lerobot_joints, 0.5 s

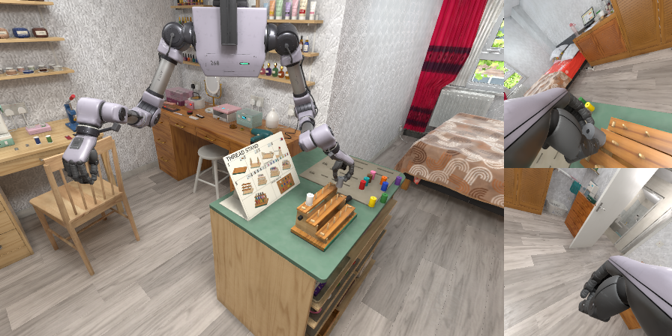R joints 11 25 104 18 -78 14, 529 -409 1057, 0 0 -100, 99 -14 0, 3, tips 15 37 125, 21 56 125, 5 55 125, -12 57 122, -30 57 109. L joints -19 21 108 -16 -99 104, 272 479 935, -2 0 -100, 17 -99 0, 22, tips 15 -28 124, 22 -65 125, 5 -64 125, -12 -42 58, -28 -40 53. Torso joints 783. Base. Camera 1219 130 1510, -87 -3 -49, -4 100 2
{"right_j1.pos": 10.8, "right_j2.pos": 25.0, "right_j3.pos": 104.3, "right_j4.pos": 18.2, "right_j5.pos": -77.8, "right_j6.pos": 13.6, "right_grip.pos": 4, "right_thumb_x.pos": 14.9, "right_thumb_y.pos": 37.4, "right_thumb_z.pos": 124.9, "right_index_x.pos": 21.2, "right_index_y.pos": 56.2, "right_index_z.pos": 125.4, "right_middle_x.pos": 5.0, "right_middle_y.pos": 55.4, "right_middle_z.pos": 124.7, "right_ring_x.pos": -11.6, "right_ring_y.pos": 56.6, "right_ring_z.pos": 121.7, "right_little_x.pos": -30.2, "right_little_y.pos": 57.3, "right_little_z.pos": 109.3, "left_j1.pos": -19.1, "left_j2.pos": 21.3, "left_j3.pos": 108.2, "left_j4.pos": -15.6, "left_j5.pos": -98.8, "left_j6.pos": 103.8, "left_grip.pos": 23, "left_thumb_x.pos": 15.1, "left_thumb_y.pos": -27.8, "left_thumb_z.pos": 124.2, "left_index_x.pos": 22.0, "left_index_y.pos": -64.7, "left_index_z.pos": 125.3, "left_middle_x.pos": 5.0, "left_middle_y.pos": -64.2, "left_middle_z.pos": 124.6, "left_ring_x.pos": -11.6, "left_ring_y.pos": -41.7, "left_ring_z.pos": 58.1, "left_little_x.pos": -27.6, "left_little_y.pos": -39.5, "left_little_z.pos": 52.9, "t1.pos": 783.4, "forward.pos": 0.0, "left.pos": 0.0, "turn_left.pos": 0.0}

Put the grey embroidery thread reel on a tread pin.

{"right_j1.pos": 10.8, "right_j2.pos": 25.0, "right_j3.pos": 104.3, "right_j4.pos": 18.3, "right_j5.pos": -77.8, "right_j6.pos": 13.6, "right_grip.pos": 4, "right_thumb_x.pos": 14.3, "right_thumb_y.pos": 38.0, "right_thumb_z.pos": 124.1, "right_index_x.pos": 21.1, "right_index_y.pos": 56.2, "right_index_z.pos": 125.4, "right_middle_x.pos": 5.0, "right_middle_y.pos": 56.0, "right_middle_z.pos": 125.3, "right_ring_x.pos": -11.8, "right_ring_y.pos": 56.5, "right_ring_z.pos": 121.8, "right_little_x.pos": -30.4, "right_little_y.pos": 57.2, "right_little_z.pos": 109.3, "left_j1.pos": -10.2, "left_j2.pos": 1.5, "left_j3.pos": 109.3, "left_j4.pos": -35.9, "left_j5.pos": -97.7, "left_j6.pos": 84.6, "left_grip.pos": 7, "left_thumb_x.pos": 15.5, "left_thumb_y.pos": -32.7, "left_thumb_z.pos": 123.0, "left_index_x.pos": 22.1, "left_index_y.pos": -61.1, "left_index_z.pos": 124.4, "left_middle_x.pos": 5.0, "left_middle_y.pos": -62.4, "left_middle_z.pos": 123.8, "left_ring_x.pos": -11.7, "left_ring_y.pos": -41.3, "left_ring_z.pos": 59.6, "left_little_x.pos": -27.6, "left_little_y.pos": -38.5, "left_little_z.pos": 53.9, "t1.pos": 783.5, "forward.pos": 0.0, "left.pos": -0.1, "turn_left.pos": 0.0}
